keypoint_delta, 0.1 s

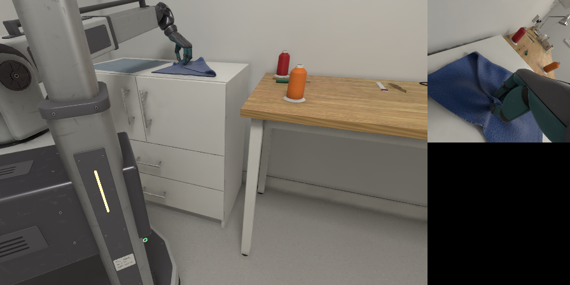R -149 191 1166, -10 99 1, 98 10 -18, 9, tips 15 33 122, 21 57 122, 4 58 123, -13 62 119, -27 61 107. Camera 1013, 0 49 87, 100 1 0

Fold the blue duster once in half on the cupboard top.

R504500499506500499488499502t500506500i500502501m500495500r500496500l500498500
